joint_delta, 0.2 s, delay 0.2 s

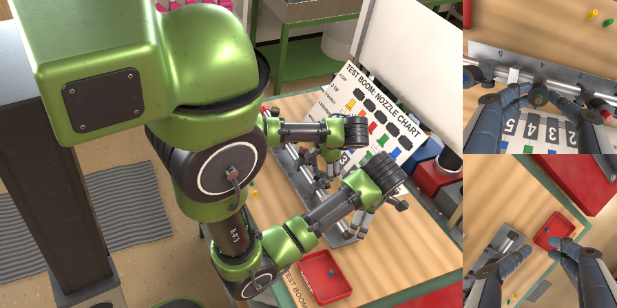R joints -2 6 105 17 -86 148, 520 -187 1047, -13 -9 -99, -79 -59 16, 25, tips 0 -21 145, 12 21 147, -12 20 146. L joints -26 31 59 -36 -107 -67, 587 42 989, 0 0 -100, -4 100 0, 22, tips 0 19 145, 12 -20 146, -12 -20 146. Torso joints 816. Base. Camera -74 -561 1904, 35 61 -70, 88 -47 3

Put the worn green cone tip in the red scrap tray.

R500499501500499500501t500500500i500501500m500499500 L507522472534446594486t500474488i500521491m500520492 B500500500
